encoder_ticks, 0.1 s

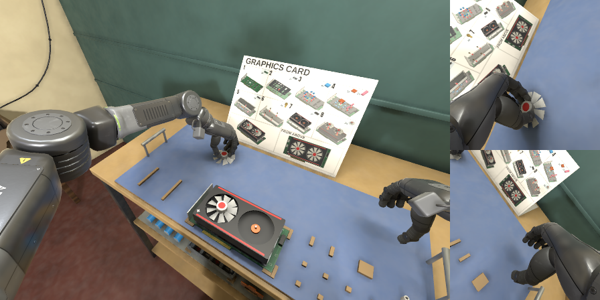R joints 118 82 -107 137 62 -69 61, 408 -292 122, 0 0 -100, 100 1 0, 63, tips 15 8 125, 21 85 126, 4 86 126, -12 86 122, -27 88 109. L joints 98 23 -107 55 128 -49 -50, 649 95 33, 0 0 -100, -39 92 0, 21, tips 15 -27 125, 21 -62 125, 4 -64 126, -12 -57 122, -28 -59 109. Torso joints 205. Base. Camera 146 11 516, 73 12 -68, 14 -99 -2
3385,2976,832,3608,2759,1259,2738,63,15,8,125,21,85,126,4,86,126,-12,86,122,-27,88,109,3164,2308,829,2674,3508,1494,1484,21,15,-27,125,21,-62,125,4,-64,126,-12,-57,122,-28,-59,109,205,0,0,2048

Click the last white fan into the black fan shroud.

3385,2976,832,3607,2759,1259,2738,63,16,7,125,21,86,126,4,86,126,-12,85,121,-27,88,110,3164,2308,830,2674,3508,1495,1484,5,16,-42,121,21,-56,124,4,-59,124,-12,-57,122,-28,-59,109,205,0,0,2048
